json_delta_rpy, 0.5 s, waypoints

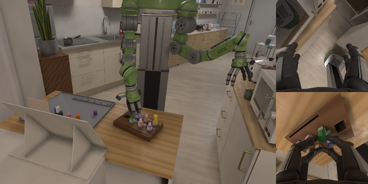R 571 -116 100, -7 16 -98, -90 -44 0, 17, tips 18 -16 147, 18 17 146, -18 6 144, -18 -5 144. L 391 510 253, 15 15 -98, 46 -89 -6, 126, tips 18 74 147, 18 -74 147, -18 -74 147, -18 74 147. Base. Camera 1491 -75 672, -90 -3 -43, -5 100 4

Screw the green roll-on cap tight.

{"right": {"position": {"x": 17.5, "y": -1.5, "z": -0.8}, "rotation": {"roll": 0.2, "pitch": 0.1, "yaw": -62.4}, "grip": 0.02, "thumb": {"thumb_x": 0.1, "thumb_y": 13.7, "thumb_z": -5.2}, "index": {"index_x": 0.0, "index_y": -20.0, "index_z": -8.0}, "middle": {"middle_x": 0.0, "middle_y": -10.8, "middle_z": -4.9}, "ring": {"ring_x": 0.0, "ring_y": 10.7, "ring_z": -4.9}}, "left": {"position": {"x": -0.2, "y": 0.2, "z": 0.0}, "rotation": {"roll": 0.1, "pitch": 0.0, "yaw": 0.0}}, "base": {"forward": -0.1, "left": 0.0, "turn_left": 0.0}}
